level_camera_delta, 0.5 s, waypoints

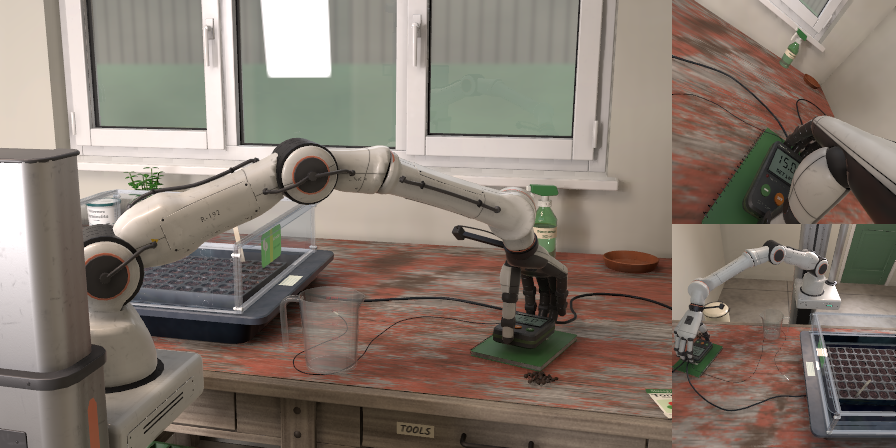R 378 571 1592, 0 100 0, 56 0 83, 123, tips 22 -5 177, 30 138 178, 6 139 178, -18 139 172, -39 132 153. Camera 628, 0 22 98, 100 1 0

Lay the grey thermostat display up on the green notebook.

R500504499500500500486t500525503i500486502m500493500r500496500l500502500
